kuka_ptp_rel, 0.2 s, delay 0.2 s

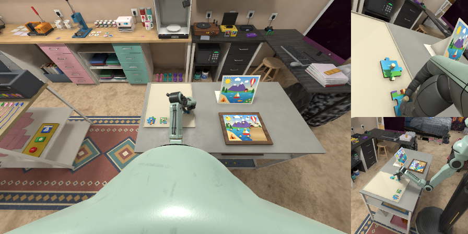R joints 1 17 100 -28 -91 43, 649 -99 32, -1 0 -100, 64 -77 0, 5, tips 20 37 148, 22 71 151, 8 52 89, -13 49 80. Torso joints 606. Base. Head 0 57. Camera 99 -18 774, 54 1 -84, 0 -100 -1

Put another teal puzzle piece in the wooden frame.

PTP_REL {A1 0.00, A2 0.10, A3 0.40, A4 0.00, A5 -0.43, A6 -0.23}
GRIP(0.0)
SET_thumb({thumb_x 0.0, thumb_y -1.3, thumb_z 0.1})
SET_index({index_x -0.6, index_y 0.1, index_z -0.7})
